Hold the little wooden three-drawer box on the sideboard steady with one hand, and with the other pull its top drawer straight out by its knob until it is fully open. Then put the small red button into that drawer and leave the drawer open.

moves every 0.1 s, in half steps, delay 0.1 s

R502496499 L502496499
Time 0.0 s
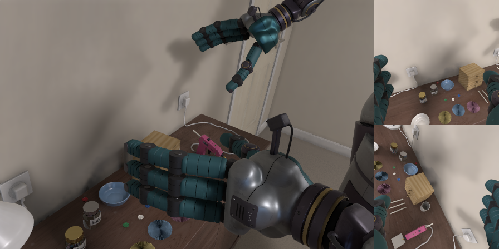C531 R532582504423563487455463581202t500381732i537616735m500616735r463616735e666442491 L508584366435519574576511564202t500620732i537383734m500383734r463383734e621471298

Li500497499r500497499
Li500483493r500483493
Li500472487r500472487
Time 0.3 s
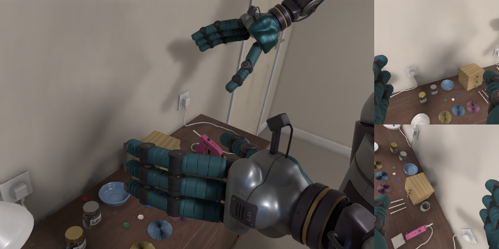C531 R532582504424563487455463581202t500381732i537616735m500616735r463616735e666442491 L507584366435519574576511564202t500620732i537381734m500383734r463381734e621471298

Li500464478r500464478
R504496501 Li500474482r500474482
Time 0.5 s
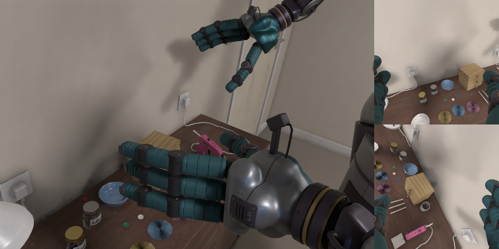C531 R532582504424563487455463581202t500381732i537616735m500616735r463616735e666442491 L507584366435519574576511564202t500620732i537360725m500383734r463360725e621471298

Li500481485r500481485
hold
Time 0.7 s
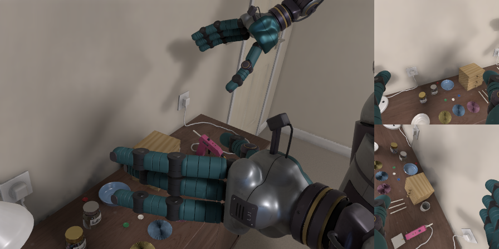C531 R532582504424563487455463581202t500381732i537616735m500616735r463616735e666442491 L507584366435519574576511564202t500619732i537345714m500383734r463345714e621471298

hold
L503498501
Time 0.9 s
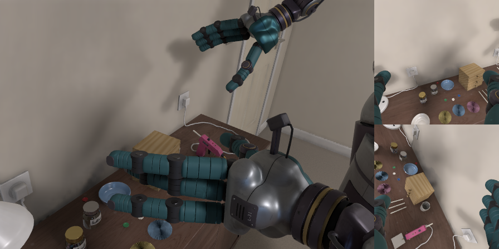C531 R532582504423563487455463581202t500381732i537616735m500616735r463616735e666442491 L507584366435519574576511564202t500620732i537337707m500383734r463337707e621471298

R500498500502498499500 L504500505
R498500501t500502500i500498500m500498500r500498500 L503502509499500498500t500497500m500503500
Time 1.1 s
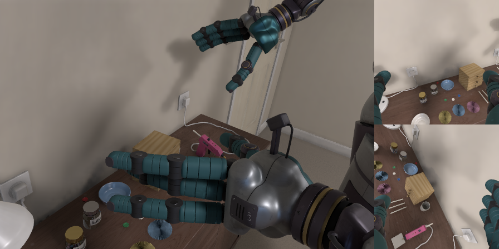C531 R532582504423563487455463581202t500381732i537616735m500616735r463616735e666442491 L507584366435519574576511564202t500619732i537336706m500383734r463336706e621471298

R496500501504494499500t500508500i500492500m500492500r500492500 L503506516496498495500t500492500m500509500
R494502502508492499500t500511500i500488500m500488500r500488500 L503510522496496493500t500489500m500512500
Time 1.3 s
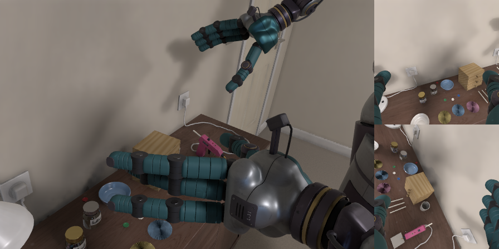C531 R531583504424564487454462580202t500383732i537615735m500615735r463615735e665442491 L507585368435520574576510564202t500617732i537336706m500386735r463336706e620470299

R491506505512488498500t500510500i500489500m500489500r500489500 L504516532492494490500t500490500m500511500
R487508504514486497500t500508499i500489499m500489499r500489499 L504520539491494486500t500492500m500511500
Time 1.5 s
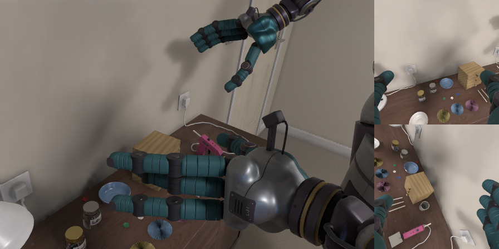C531 R530584504425564486451459577187t500391732i537605735m500605735r463605735e663442492 L508587370435523572575509565186t500609732i537336706m500395735r463336706e620469301

R483510506513484496500t500507499i500489499m500489499r500489499 L504522543489494485500t500493500m500511500
R482510504515484495500t500506500i500489500m500489500r500489500 L504524545487492485500t500494499m500511499
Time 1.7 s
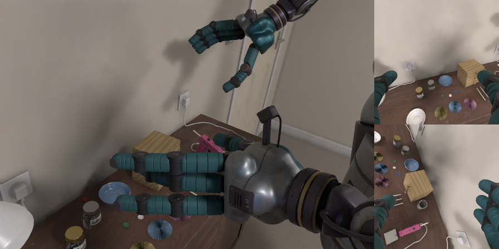C531 R529585505426566485447457573178t500394732i537600735m500600735r463600735e661442493 L508589374435527571575508566178t500606733i537336706m500400735r463336706e620468302

R482512504516484497500t500507500i500488500m500488500r500488500 L504524545487492485500t500493499m500511500
R483510506518484496500t500508500i500487500m500487500r500487500 L504524545486492484500t500493499m500512500
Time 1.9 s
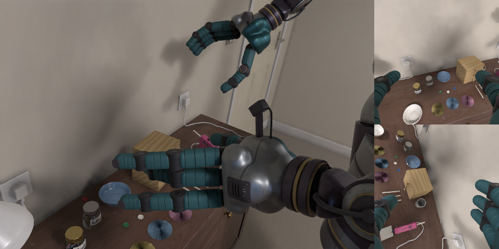C531 R527586505429568484441454567167t500398732i537593734m500593734r463593734e658443495 L507592378434534567573507568166t500602733i537336706m500407735r463336706e620466305

R485512505518482496500t500509500i500488500m500488500r500488500 L504524545486490484500t500492500m500513500
R482510504518484496500t500510499i500488500m500488500r500488500 L505524547486490484500t500491500m500512500
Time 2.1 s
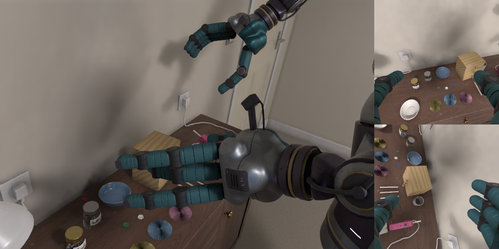C531 R525588506431570484437451560154t500403732i537585734m500585734r463585734e655443496 L508595383435540564571506570155t500597732i537336706m500414735r463336706e620464309

R484514501518484496500t500510499i500488500m500488500r500488500 L508526548486492484500t500491500m500512500
R484512501518484496500t500510500i500488500m500488500r500488500 L505528547487492485500t500490500m500512500
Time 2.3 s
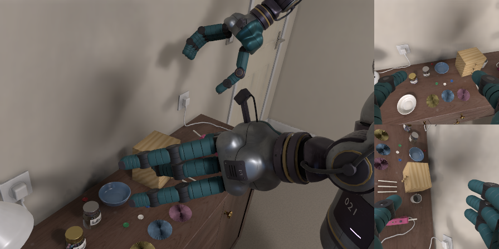C531 R523590506433572484432448552141t500408732i537577734m500577734r463577734e652444498 L508599388435547559569504572142t500593732i537336706m500423734r463336706e619463313

R484514503518484496500t500511500i500488500m500488500r500488500 L506528549489492485500t500490500m500512500
R484514501518484496500t500512500i500488500m500488500r500488500 L504528549489492487500t500490500m500512500
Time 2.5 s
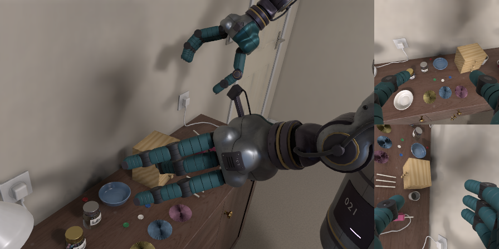C531 R521592507435574484428446544127t500414732i537570734m500570734r463570734e649445499 L508602393436553555567504574129t500587732i537336706m500430734r463336706e617461318

R485516499518484496500t500512500i500488500m500488500r500488500 L504530549489492487500t500490500m500512500
R485516501518486498500t500512500i500488500m500488500r500488500 L504532549490492489500t500490500m500512500
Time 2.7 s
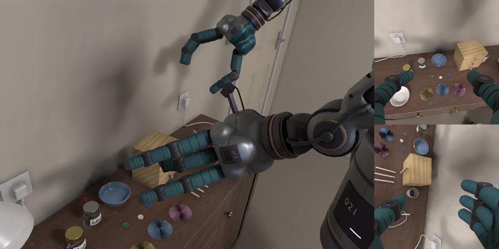C531 R518595507438577485424445533109t500423732i537560734m500560734r463560734e644446501 L508607400438560551565503576112t500580732i537336706m500439734r463336706e613460327

R485518501518486498500t500511500i500490500m500490500r500490500 L504530549492492490500t500490500m500512500e469496584
R487520498518484498500t500512500i500495500m500495500r500495500 L504530549494492489500t500490500m500512500e469500584
